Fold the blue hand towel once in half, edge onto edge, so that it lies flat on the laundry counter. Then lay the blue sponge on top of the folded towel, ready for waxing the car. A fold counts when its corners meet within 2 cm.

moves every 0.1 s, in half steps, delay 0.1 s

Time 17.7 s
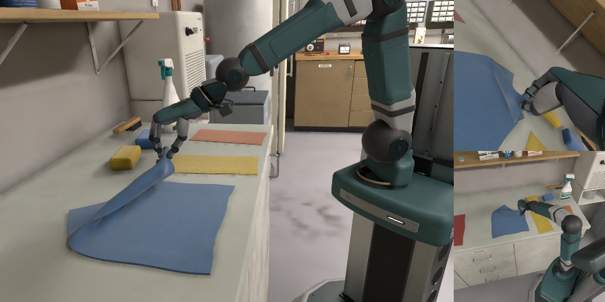C522 R467571421469595496406469489003t517535624i521553626m505551626e590490439

R556552505499500506500t500516495
R546546503500500504500
R537540503500500504500i499488495
R529532504500500504500
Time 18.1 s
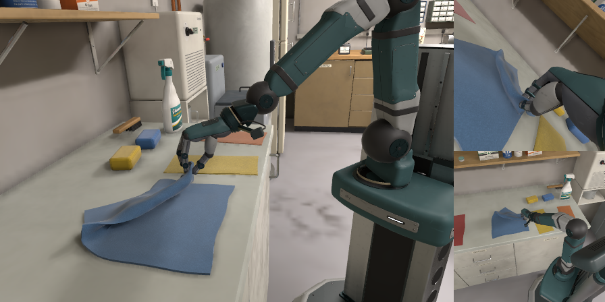C522 R478580422464593496407464489002t517535624i521554626m505551626e593489439

R521522502
R511512501499500502500
hold
hold
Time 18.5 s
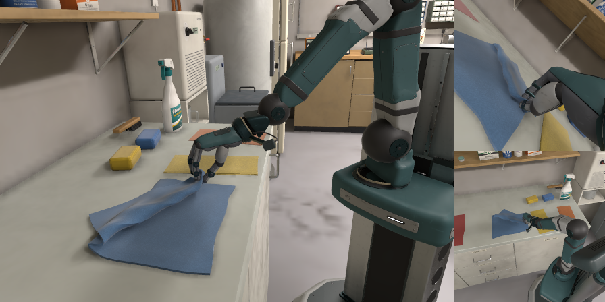C522 R483585423461592495409461489002t517535624i521554626m505551626e594489439

hold
hold
R500498500i499489496
R500496500t499507497i500497498m499501498
R500496500t499491500i501514500m499517500
